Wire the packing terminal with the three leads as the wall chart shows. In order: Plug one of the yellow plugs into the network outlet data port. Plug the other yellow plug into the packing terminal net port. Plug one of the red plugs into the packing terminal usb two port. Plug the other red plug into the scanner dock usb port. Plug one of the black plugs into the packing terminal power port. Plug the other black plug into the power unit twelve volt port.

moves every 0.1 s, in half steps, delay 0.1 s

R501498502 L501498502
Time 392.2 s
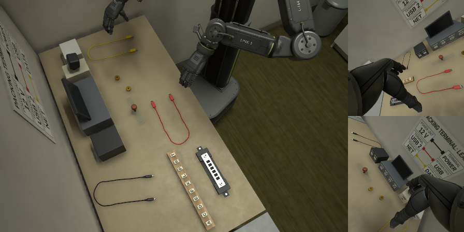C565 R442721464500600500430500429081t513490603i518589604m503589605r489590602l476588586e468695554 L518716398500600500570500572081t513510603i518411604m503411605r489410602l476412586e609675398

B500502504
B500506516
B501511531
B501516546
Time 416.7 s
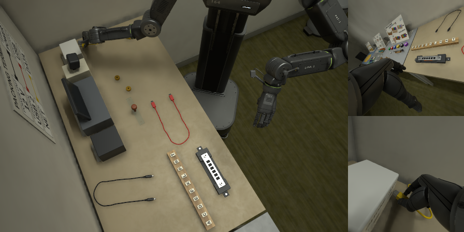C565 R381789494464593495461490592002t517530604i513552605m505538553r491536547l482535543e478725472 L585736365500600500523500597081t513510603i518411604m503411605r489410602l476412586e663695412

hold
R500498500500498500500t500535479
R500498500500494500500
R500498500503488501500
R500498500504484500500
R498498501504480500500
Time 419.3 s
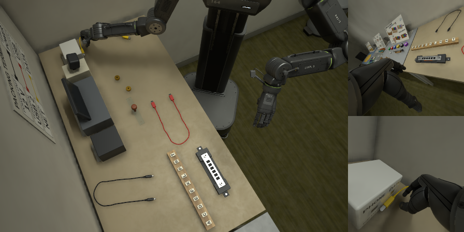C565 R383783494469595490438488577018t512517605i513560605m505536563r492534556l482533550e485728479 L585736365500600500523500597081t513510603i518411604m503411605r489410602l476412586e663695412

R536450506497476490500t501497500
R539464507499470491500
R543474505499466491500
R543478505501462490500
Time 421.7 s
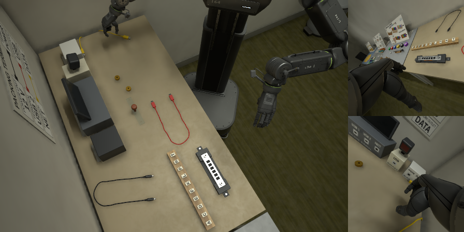C565 R423772500504600493415500448023t513514605i512564605m505536563r492534556l482533550e506704538 L585736365500600500523500597081t513510603i518411604m503411605r489410602l476412586e663695412

R526516528504454502500
R528520530504454502500
R528520530502454503500
R528522530502452503500
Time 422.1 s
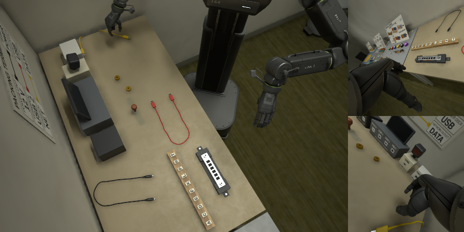C565 R427775504504600496430500428023t513514605i512564605m505536563r492534556l482533550e504700541 L585736365500600500523500597081t513510603i518411604m503411605r489410602l476412586e663695412

R526524531503452505500
R525524529503452505500
R523526530503452505500
R522524529502454503500
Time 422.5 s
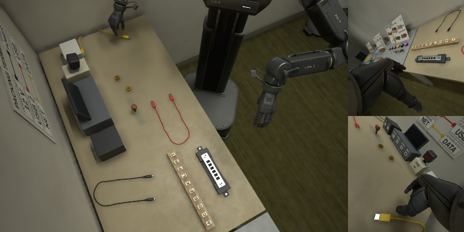C565 R431778509502600498448499414023t513514605i512564605m505536563r492534556l482533550e503701541 L585736365500600500523500597081t513510603i518411604m503411605r489410602l476412586e663695412

R523522526502458503500
R521516523502464503500
R518512517501472502500
R512508512501482502500
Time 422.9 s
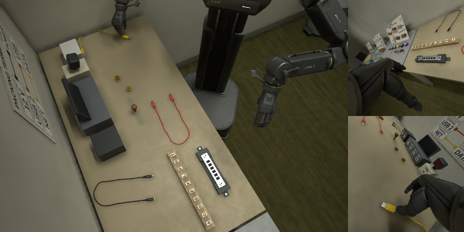C565 R434782513500600499468500405023t513514605i512564605m505536563r492534556l482533550e502701540 L585736365500600500523500597081t513510603i518411604m503411605r489410602l476412586e663695412

hold
hold
hold
hold
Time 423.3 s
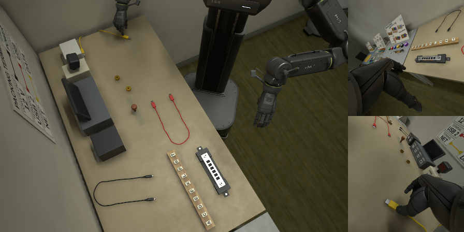C565 R435782514500600500474500403023t513514605i512564605m505536563r492534556l482533550e501701540 L585736365500600500523500597081t513510603i518411604m503411605r489410602l476412586e663695412

R499508503500498500500
R499518503500496500500
R498532504500492500500
R496544505500490500500
R496552505500490500500
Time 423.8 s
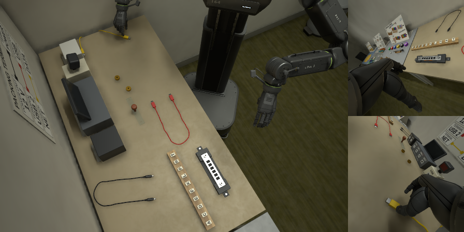C565 R435785514500600499476499403023t513514605i512564605m505536563r492534556l482533550e499704538 L585736365500600500523500597081t513510603i518411604m503411605r489410602l476412586e663695412

R496556505500488500500
R499548505502490499500
R499538505503492501500
R500524504
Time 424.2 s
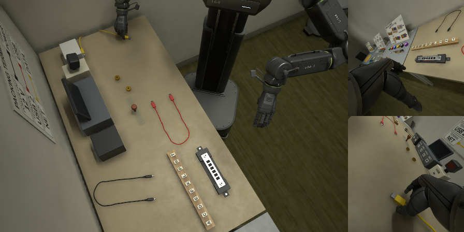C565 R434794515500600499482500402023t513514605i512564605m505536563r492534556l482533550e494708533 L585736365500600500523500597081t513510603i518411604m503411605r489410602l476412586e663695412

R501512502
R501504502500498500500
R500500500
hold
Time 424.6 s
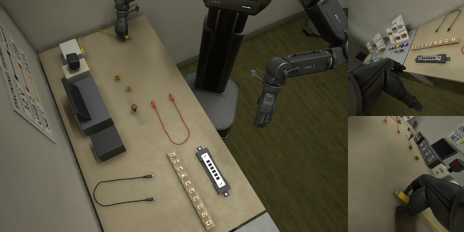C565 R434796515500600500484500401023t513514605i512564605m505536563r492534556l482533550e493708532 L585736365500600500523500597081t513510603i518411604m503411605r489410602l476412586e663695412

hold
Rt500505500i500496500
Rt500507500i500494500
Ri500494500
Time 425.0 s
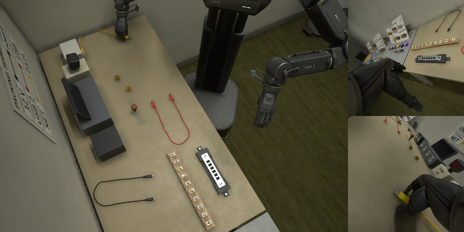C565 R434796515500600500484500401018t513518605i512561606m505536563r492534556l482533550e493708532 L585736365500600500523500597081t513510603i518411604m503411605r489410602l476412586e663695412

Rt500506500i500494500
Rt500505500i500494500
Rt500505500i501494500
Rt500505500i501494500
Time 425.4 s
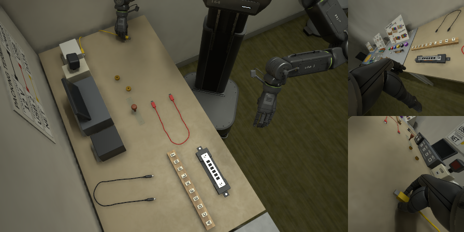C565 R434796515500600500484500401007t513525605i513553606m505536563r492534556l482533550e493708532 L585736365500600500523500597081t513510603i518411604m503411605r489410602l476412586e663695412

Rt500505500i501494500
Rt500503499i500496499
Rt501508497i501492497m500500498r500500499l500500499
Rt501513495i502487495m500500497r500500497l500500498
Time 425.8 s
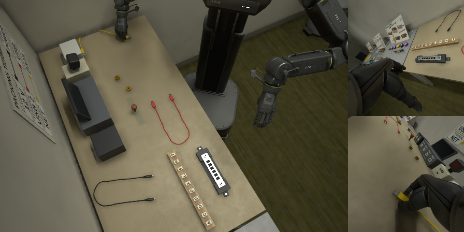C565 R434796515500600500484500401006t513526605i513552606m505536562r492534555l482533550e493708532 L585736365500600500523500597081t513510603i518411604m503411605r489410602l476412586e663695412

Rt501515495i502487495l501500498
Ri502487495m500500497l501500498
Rm500500497r500500498l501500498
Rr500500498l500500498
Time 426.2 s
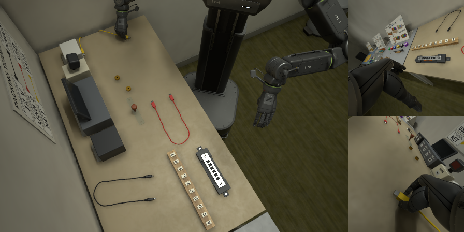C565 R434796515500600500484500401005t513527604i513551605m505537558r492534552l483533547e493708532 L585736365500600500523500597081t513510603i518411604m503411605r489410602l476412586e663695412

R502498499m500500497r500500498l500500498
R503490498
R506480494500502500500m500500497r500500498l500500498
R512464486
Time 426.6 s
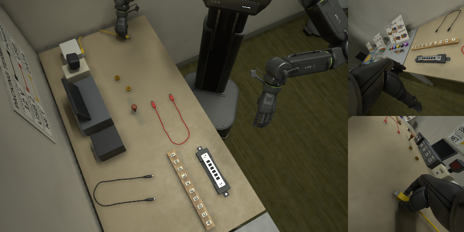C565 R434795515500600500484500401005t513527604i513551605m505537555r492534550l483533545e494708533 L585736365500600500523500597081t513510603i518411604m503411605r489410602l476412586e663695412

R519452477500504500500
R526446466500504500500m500501498r500501498l500501499
R531444458500506500500
R536446451498508501500
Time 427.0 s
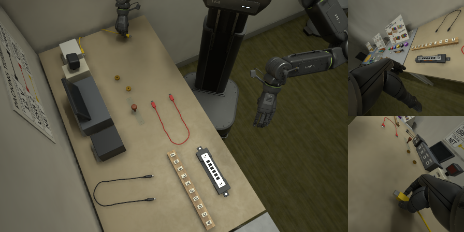C565 R437787510500600501482501402005t513527604i513551605m505538553r492535548l482534544e501704538 L585736365500600500523500597081t513510603i518411604m503411605r489410602l476412586e663695412

R541450445497510499500
R544454438497510499500r499501499l500501499
R549460433497510499500e546476519
R551464430498512501500
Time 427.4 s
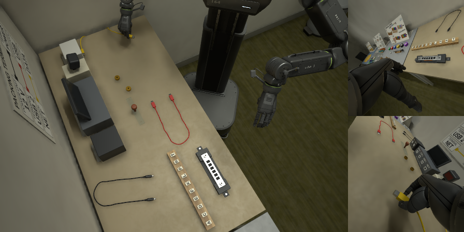C565 R444780501500600500476500403005t513527604i513551605m505538553r492535547l482535543e508700541 L585736365500600500523500597081t513510603i518411604m503411605r489410602l476412586e663695412

R549468426498514501500
R550468423497514499500
R549468422499514498500
R549468422499512498500
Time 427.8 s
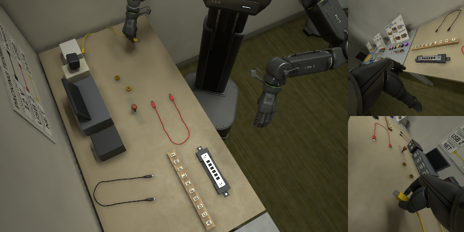C565 R451775490500600500469500405005t513527604i513551605m505538553r491535547l482535543e515698543 L585736365500600500523500597081t513510603i518411604m503411605r489410602l476412586e663695412

R550470423500512500500
R548472424498512501500e534506491
R549474426498512501500e523502495
R549474426498512501500e512498500
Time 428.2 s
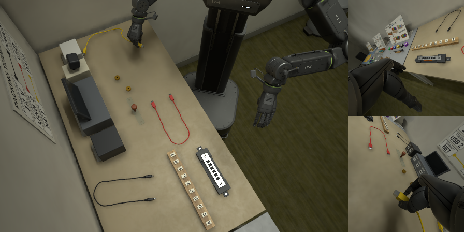C565 R459771478500600500463500407005t513527604i513551605m505538553r491535547l482535543e520699541 L585736365500600500523500597081t513510603i518411604m503411605r489410602l476412586e663695412

R549474426499510498500e508502498
R548474424497510499500e508508493
R548476424497510499500e506514487
R548478424500510500500e507520484
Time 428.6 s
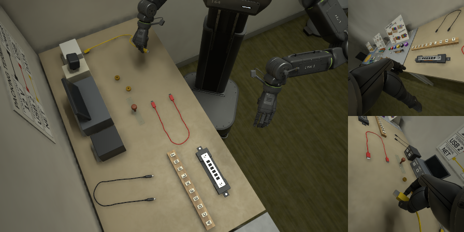C565 R467767466500600500458500409005t513527604i513551605m505538553r491535547l482535543e522700540 L585736365500600500523500597081t513510603i518411604m503411605r489410602l476412586e663695412

R549478426500510500500e505524481
R548478424499510498500e503528477
R547480427497510499500e502530476
R543482432497510499500e500532472
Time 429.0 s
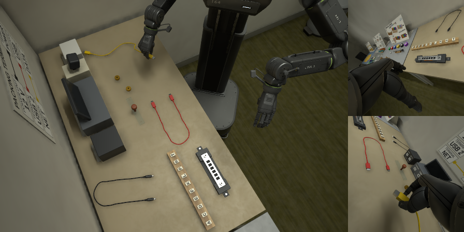C565 R475763453500600500452500412005t513527604i513551605m505538553r491535547l482535543e522705537 L585736365500600500523500597081t513510603i518411604m503411605r489410602l476412586e663695412

R538484440500508500500e500530472
R532486448500506500500e499528475
R526490461500506500500e499522479
R516494476
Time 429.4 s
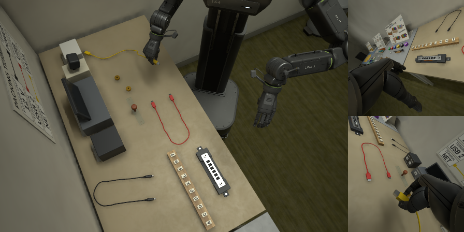C565 R480762445500600500449500414005t513527604i513551605m505538553r491535547l482535543e523709533 L585736365500600500523500597081t513510603i518411604m503411605r489410602l476412586e663695412

hold
R502498496
Rt503514496r500501500
hold
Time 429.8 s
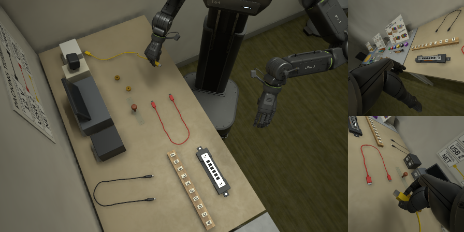C565 R481761444500600500448500414005t513527604i513551605m505538553r491536547l482535543e523710532 L585736365500600500523500597081t513510603i518411604m503411605r489410602l476412586e663695412

hold
hold
hold
R498502504
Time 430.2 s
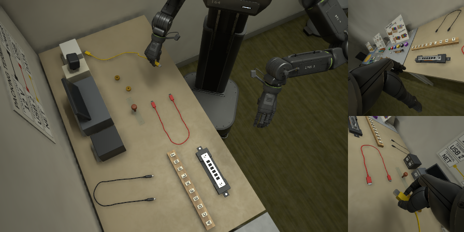C565 R481761444500600500448500414005t514527605i513551605m505538553r491536547l482535543e523710532 L585736365500600500523500597081t513510603i518411604m503411605r489410602l476412586e663695412

Rt500514495
hold
hold
hold
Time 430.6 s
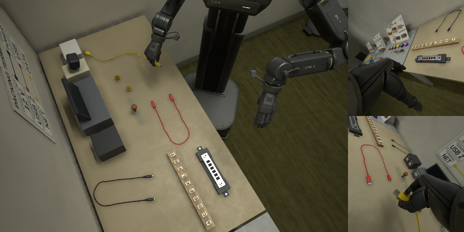C565 R481761444500600500448500414005t513527604i513551605m505538553r491536547l482535543e522710532 L585736365500600500523500597081t513510603i518411604m503411605r489410602l476412586e663695412

hold
hold
R502500499
R505500492t502520492i504481492e497504495
R510502482t502523491i504478491e492510491
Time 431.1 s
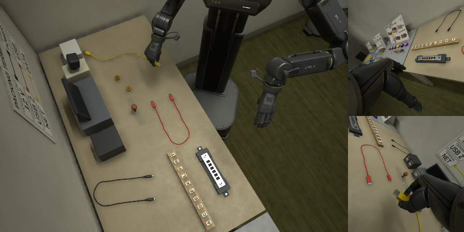C565 R481761444500600500448500414004t513527604i517551605m505538553r491536547l482535543e522710532 L585736365500600500523500597081t513510603i518411604m503411605r489410602l476412586e663695412

R518500468i501477490e485518483
R525500457t506522491i496478489e479524477
R532500445t509522491e469530472
R536502439e459534466
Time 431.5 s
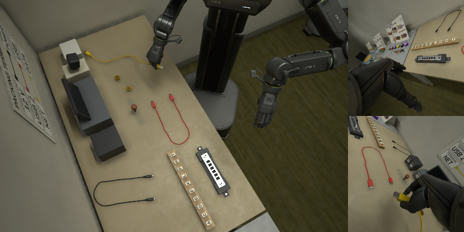C565 R484762438500600500448500414004t511528604i515551605m505538552r491536547l482535543e520713529 L585736365500600500523500597081t513510603i518411604m503411605r489410602l476412586e663695412

R538504435e450538460
R540504434e445538456
R541506433e442538451
R541506433e441536445
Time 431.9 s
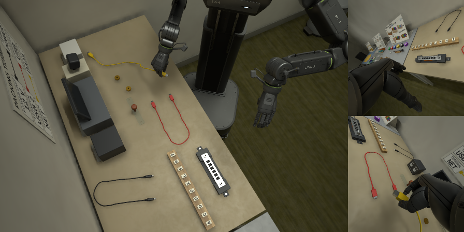C565 R491763427500600500448500414004t513527604i515551605m505538552r491536547l482535543e512719522 L585736365500600500523500597081t513510603i518411604m503411605r489410602l476412586e663695412

R540506434e441536440
R538506435e442532435
R537504438e451530434
R534502444
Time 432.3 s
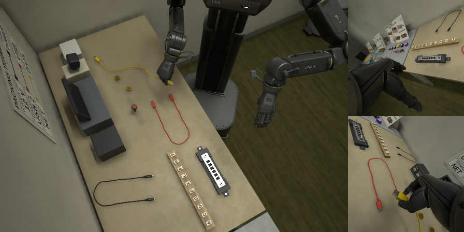C565 R498764415500600500448500414004t514527604i515551605m505538552r491536547l482535543e504725512 L585736365500600500523500597081t513510603i518411604m503411605r489410602l476412586e663695412

R529502455
R523500465
R514500477
Rt505524490i502478490
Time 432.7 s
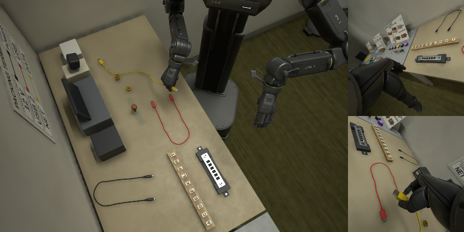C565 R501764410500600500448500414004t514527604i515551605m505538552r491536547l482535543e503728505 L585736365500600500523500597081t513510603i518411604m503411605r489410602l476412586e663695412

hold
hold
hold
hold
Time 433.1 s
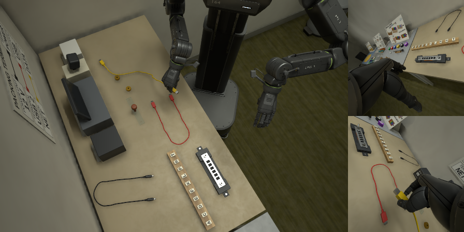C565 R501764409500600500448500414004t517527604i513551605m505538552r491536547l482535543e504728504 L585736365500600500523500597081t513510603i518411604m503411605r489410602l476412586e663695412

hold
Rt500523490
hold
hold
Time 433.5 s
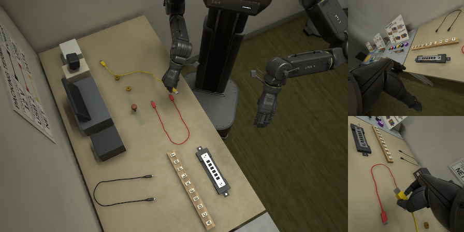C565 R501764409500600500448500414004t518528604i513551605m505538552r491536547l482535543e504728504 L585736365500600500523500597081t513510603i518411604m503411605r489410602l476412586e663695412

hold
Rt498523490
hold
hold
hold
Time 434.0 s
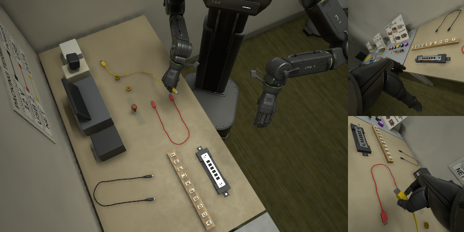C565 R501764409500600500448500414004t516528604i513551605m505538552r491536547l482535543e504728504 L585736365500600500523500597081t513510603i518411604m503411605r489410602l476412586e663695412

hold
hold
hold
hold
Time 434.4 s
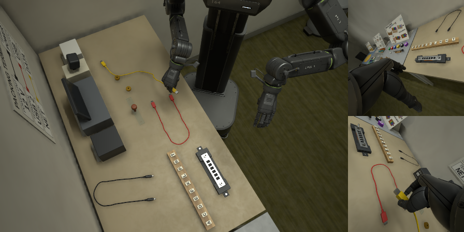C565 R501764409500600500448500414004t515528604i513551605m505538552r491536547l482535543e504728504 L585736365500600500523500597081t513510603i518411604m503411605r489410602l476412586e663695412

hold
R501506509t499522491
R502514520
R505524532500498500500
R508532544
R511540554500496500500
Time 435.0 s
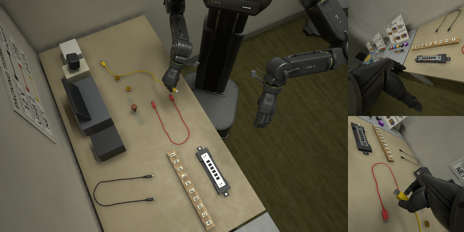C565 R502767413500600500449500414004t513528604i513551605m505538552r491536547l482535543e504726508 L585736365500600500523500597081t513510603i518411604m503411605r489410602l476412586e663695412

R513546560e496472556
R515550563
R515552563500498500500
R513556560500496500500
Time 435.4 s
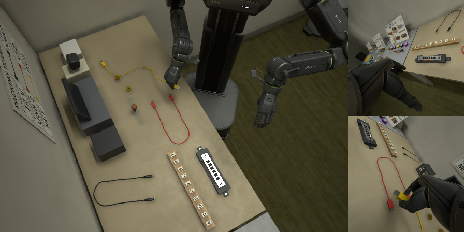C565 R504774421500600500450500413004t512528604i513551605m505538552r491536547l482535543e504722517 L585736365500600500523500597081t513510603i518411604m503411605r489410602l476412586e663695412

R511558554
R508564549
R507568543500498500500
R507570538500496500500
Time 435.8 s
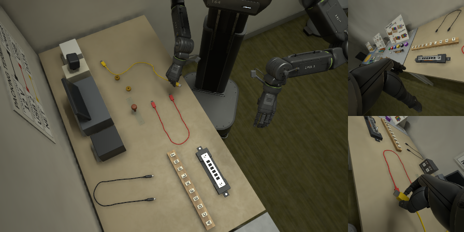C565 R505783429500600500451500413004t512528604i513551605m505538552r491536547l482535543e505719522 L585736365500600500523500597081t513510603i518411604m503411605r489410602l476412586e663695412

R507566531e493498504
R506556525t504523491i504477489e483500499
R504544519
R501528513
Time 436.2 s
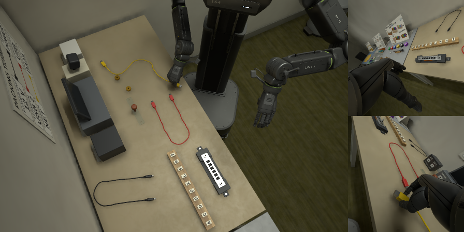C565 R507794434500600500453500412004t512528604i514551605m505538552r491536547l482535543e504719522 L585736365500600500523500597081t513510603i518411604m503411605r489410602l476412586e663695412

hold
R500504504
hold
hold
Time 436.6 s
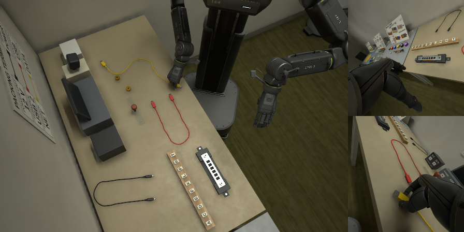C565 R507796435500600500453500412004t512527604i514551605m505538552r491536547l482535543e504719522 L585736365500600500523500597081t513510603i518411604m503411605r489410602l476412586e663695412

hold
Rt503518493i502483493
Rt501506498i501494498
Rt500499500i501500500
Rt500499500i501501500
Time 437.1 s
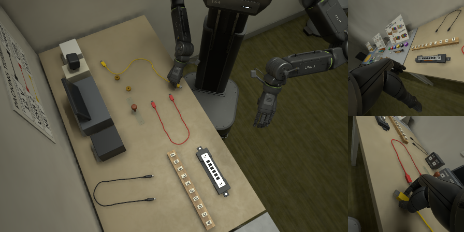C565 R507796435500600500453500412006t512526604i513552605m505538552r491536547l482535543e504719522 L585736365500600500523500597081t513510603i518411604m503411605r489410602l476412586e663695412

Rt500498500i500501500
Rt500498500i500502500
Rt500494500i500505500m500500502r500499501l500499501
Rt500490500i499511500m500499505r500500503
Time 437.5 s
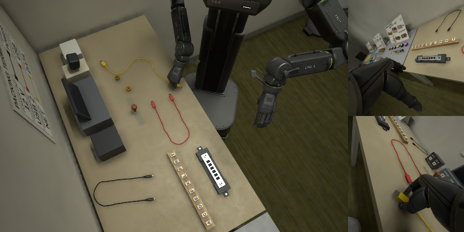C565 R507796435500600500453500412009t512524604i514554606m505538552r491536547l482535543e504719522 L585736365500600500523500597081t513510603i518411604m503411605r489410602l476412586e663695412

Ri499509500m500498506r500498505l500499504
Rm500499506r500499503
Rm500500505r500498503
Rr500499503l501499503
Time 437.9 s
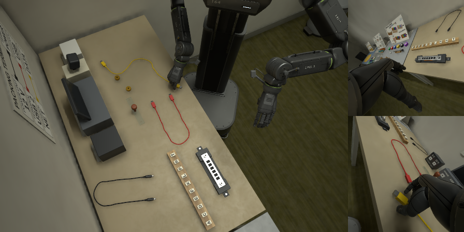C565 R507796435500600500453500412023t512515604i513564606m505536560r492534552l482534547e504719522 L585736365500600500523500597081t513510603i518411604m503411605r489410602l476412586e663695412

Rt501500500
hold
Rr500500502l500500501
Rl500500501
hold
Rm500500501
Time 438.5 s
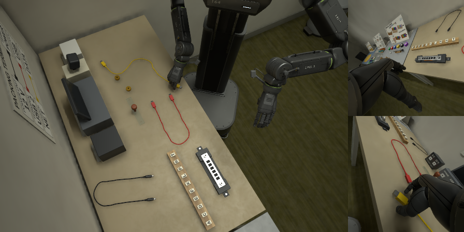C565 R507796435500600500453500412023t513514604i513564606m505536563r492533556l482533550e504719522 L585736365500600500523500597081t513510603i518411604m503411605r489410602l476412586e663695412

hold
R498498501
R498484501
R497468502e483492510
R493444504
R490428506
R482428509
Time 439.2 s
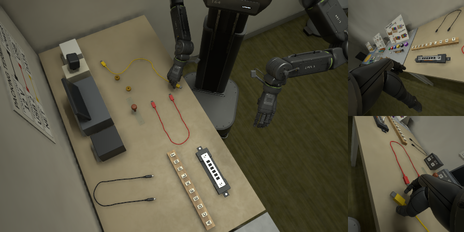C565 R506790435500600500453500412023t513514604i513564606m505536563r492533556l482533550e501717524 L585736365500600500523500597081t513510603i518411604m503411605r489410602l476412586e663695412

R471438510
R458448516500502500500
R442456521500506500500
R425462527500508500500
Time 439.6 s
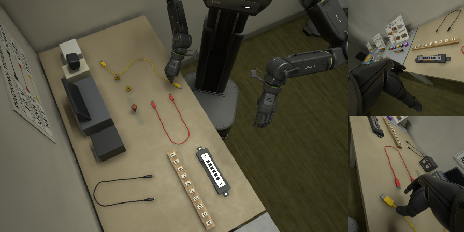C565 R502781436500600500452500412023t513515604i513564606m505536563r492533556l482533550e496713528 L585736365500600500523500597081t513510603i518411604m503411605r489410602l476412586e663695412

R412468532500510500500e441456526
R398470536500512500500
R386472539498514501500
R379476540498516501500
